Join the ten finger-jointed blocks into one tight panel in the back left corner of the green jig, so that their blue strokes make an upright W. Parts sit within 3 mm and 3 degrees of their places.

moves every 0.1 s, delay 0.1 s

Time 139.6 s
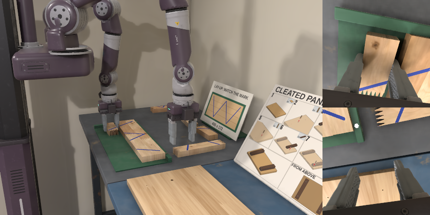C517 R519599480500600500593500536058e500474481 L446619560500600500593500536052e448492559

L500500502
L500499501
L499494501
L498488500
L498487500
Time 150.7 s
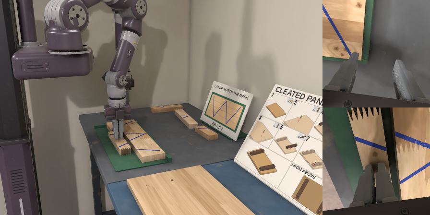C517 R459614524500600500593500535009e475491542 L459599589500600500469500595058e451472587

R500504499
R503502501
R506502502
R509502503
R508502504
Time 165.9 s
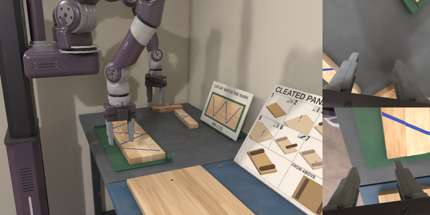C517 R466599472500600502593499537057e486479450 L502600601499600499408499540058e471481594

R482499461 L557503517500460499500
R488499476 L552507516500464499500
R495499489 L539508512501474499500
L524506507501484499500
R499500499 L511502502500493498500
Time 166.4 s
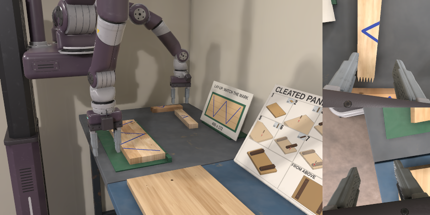C517 R460599458500600501593500537057e473476437 L528603608499600500402499479058e477500596

L502500500500498498500
hold
hold
hold
hold
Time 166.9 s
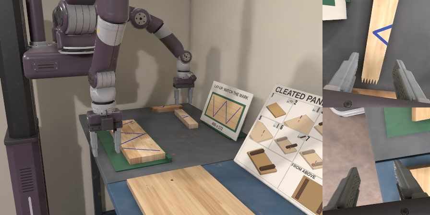C517 R460599457500600500593500536057e473476437 L529603608500600500403500475058e478500596

L500499501
L500499501
R499499501
hold
hold
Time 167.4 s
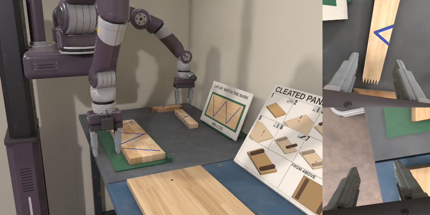C517 R460599457500600500593500536057e473476438 L530603608500600500403500475058e478501596

hold
L500502495
L502506488
L503516482
L504526480500500500500
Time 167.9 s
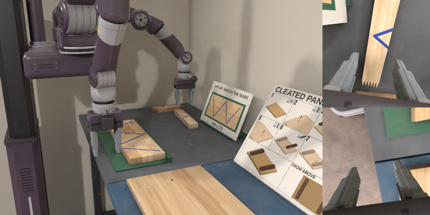C517 R460599457500600500593500536057e473476438 L531605605500600500403500475058e478505593

L502533486
L500533495
L499523500
L499513501500500499460
L499505501500500499460
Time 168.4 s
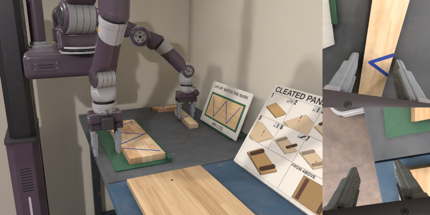C517 R460599458500600500593500536057e473476438 L532620600499600500403499475058e477521591

L499501500500500500460
L499500500500500500490
L499499500500500500490
L499495501500500500490
L499488501
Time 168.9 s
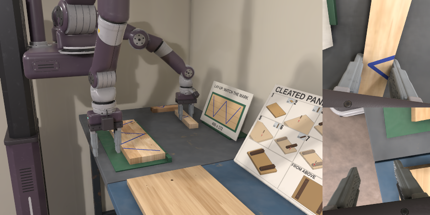C517 R460599457500600500593500536057e474476438 L532620600499600500403499475042e477521591

L498474500
L496464498500502500500
L488466493500509500500
L478477486500518500500
L465488475500530501500
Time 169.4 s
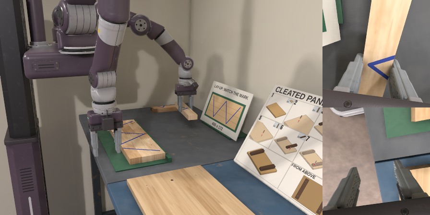C517 R460599457500600500593500536057e473476438 L529608598501600500401501484042e478500589

L453495466500540501500
L446498461500546501500
L444499460500549501500
L445499460500549501500
L444500460500549501500
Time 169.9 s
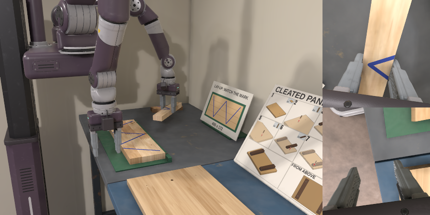C517 R460599457500600500593500536057e474476438 L504606579501600501419500559042e472484577

L445500460500549501500
L445500461500549502500
L444499460500549502500
L445499460499548501500
L449500463499549500500
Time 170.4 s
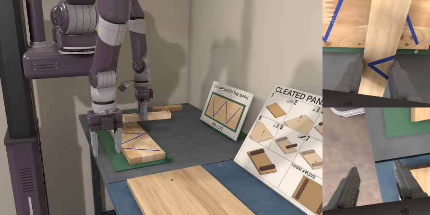C517 R460599457500600500593500536057e474476438 L476605557500600501496499600042e462479558

Re501500500 L453500468500549500500e488498458
L465500478500549500500
L480501489501548501500
L493500495500545501500
L497500500500538501500
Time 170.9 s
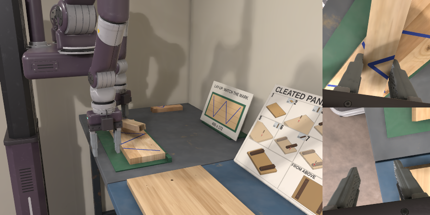C517 R460599457500600500593500536057e474476438 L458606544500600501576499565042e457478545

L499499501499526500500
L499499501500513500500
L499499500500505500500
hold
hold
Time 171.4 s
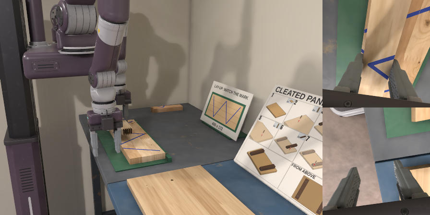C517 R460599457500600500593500536057e474476438 L458606544500600500593500537042e457478545

hold
B499500500
B490500500
B476500500
B463500501
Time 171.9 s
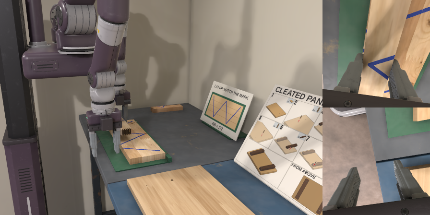C517 R457599456499600500593501536057e469476436 L455606543499600500593501537042e453478543

B460500501
B468500500
L502500502500500500500 B483500500
L507501504
hold
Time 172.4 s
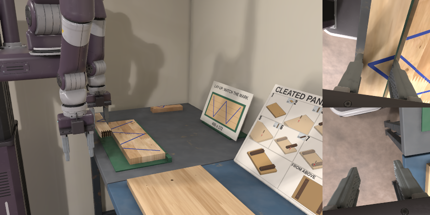C517 R443599451500600500593500537057e458476432 L441605537501600500593499537042e441478539

hold
hold
hold
R496499499
hold
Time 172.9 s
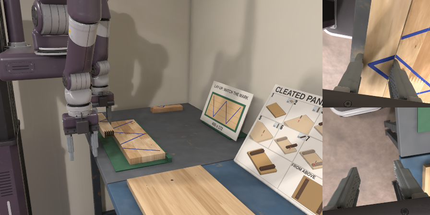C517 R444599451500600500593500537057e457476431 L441605538500600500593500537042e441478538

hold
L502502503
L501505505
L500513505
L501520504
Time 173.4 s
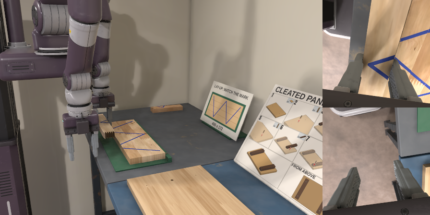C517 R444599451500600500593500537057e457476431 L442609539500600500593500537042e442481539

L500524503
L500523501
L500515500
L499508501500500500515
L499503501500500500505
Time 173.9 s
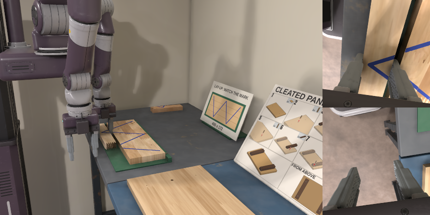C517 R444599451500600500593500537057e457476431 L442619540500600500593500536053e444491538

L501500501
L501495503500500500500
L500489502
L499488501
L500489500
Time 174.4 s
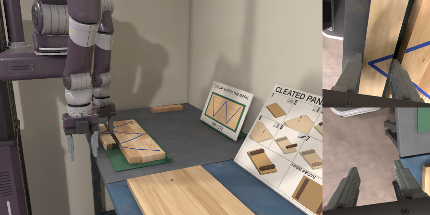C517 R444599451500600500593500537057e457476431 L442616540500600500593500536047e444488539

L500493501
L501497501
hold
L500499500500500500462
L499499500
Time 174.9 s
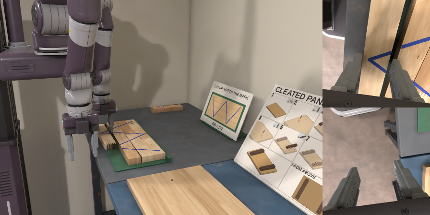C517 R444599451500600500593500537057e457476431 L443614540500600500593500537045e444486539

hold
hold
L499500501
L498503500
L498505500
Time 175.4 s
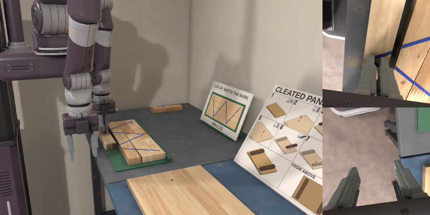C517 R444599451500600500593500537057e457476431 L442615540500600500593500537009e444487539

L500504501
L503502502
L507502503
L509502505
L508502507
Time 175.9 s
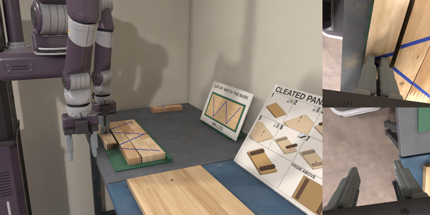C517 R444599451500600500593500537057e457476431 L445615541500600500593500536009e445487540

L506502508
L500500501
L500499501
hold
hold
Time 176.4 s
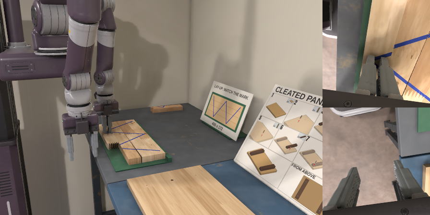C517 R444599451500600500593500537057e457476431 L446615541500600500593500537009e445487541

hold
hold
L501501502
L502502504
L501502505
L499502505
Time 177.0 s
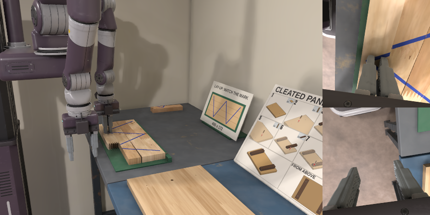C517 R444599451500600500593500537057e457476431 L446615542500600500593500537009e446487542

L497502506
L496502507
L497502508
L497502507
L498502507
